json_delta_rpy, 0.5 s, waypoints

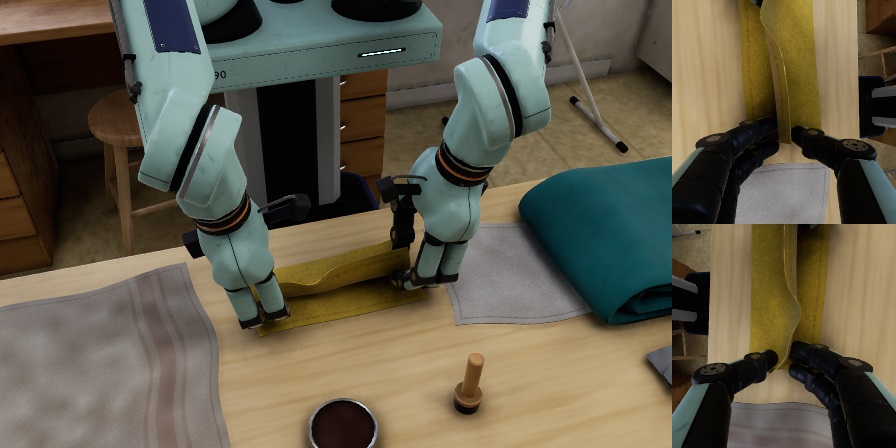R 714 -196 32, -22 19 -96, 97 1 -23, 13, tips 0 -19 177, 15 17 178, -15 17 178. L 712 -9 32, -22 -19 -96, -97 -1 22, 14, tips 0 19 177, 15 -17 178, -15 -17 178. Camera 1260 -251 630, -72 19 -67, 27 96 0

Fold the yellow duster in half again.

{"right": {"position": {"x": 14.1, "y": 0.6, "z": 2.2}, "rotation": {"roll": 0.2, "pitch": -9.0, "yaw": 0.0}, "grip": 0.34, "thumb": {"thumb_x": 0.0, "thumb_y": -20.6, "thumb_z": 0.5}, "index": {"index_x": 0.0, "index_y": 21.5, "index_z": 0.5}, "middle": {"middle_x": 0.0, "middle_y": 21.0, "middle_z": 0.3}}, "left": {"position": {"x": 13.4, "y": 0.8, "z": 2.2}, "rotation": {"roll": 0.2, "pitch": -9.1, "yaw": -0.1}, "grip": 0.35, "thumb": {"thumb_x": 0.0, "thumb_y": 20.6, "thumb_z": -0.2}, "index": {"index_x": 0.0, "index_y": -21.5, "index_z": 0.1}, "middle": {"middle_x": 0.0, "middle_y": -20.8, "middle_z": 0.0}}}
